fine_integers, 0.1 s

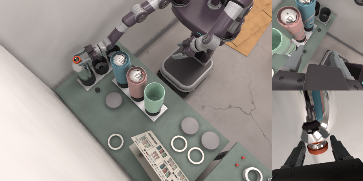R 818 -370 311, 97 -24 -1, 24 97 1, 64. L 425 94 494, 23 -57 -79, -93 -38 0, 72. Base. Camera 996 411 1574, -22 -27 -94, -71 70 -4
81753,-37032,31071,1939,15693,-1836,6370,42526,9373,49409,22146,-14923,7641,7170,0,0,0

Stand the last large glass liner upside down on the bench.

81938,-37189,31118,1937,15698,-1838,5774,42541,9379,49400,22138,-14916,7646,7170,-4,4,0
